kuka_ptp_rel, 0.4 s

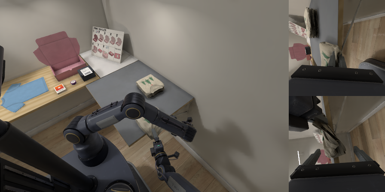R joints 42 66 32 130 112 31 -125, 389 -2 790, 40 88 -24, -10 -22 -97, 110. L joints -40 76 -7 64 -51 94 -129, 509 29 816, 11 81 -58, -7 -57 -82, 8. Torso joints 430. Base. Camera 146 -313 1582, 38 58 -73, 79 -61 -7

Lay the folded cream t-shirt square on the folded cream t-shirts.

R: PTP_REL {A1 -6.09, A2 1.34, A3 -0.10, A4 -1.83, A5 7.23, A6 1.72, A7 -3.16}
L: GRIP(4.4)
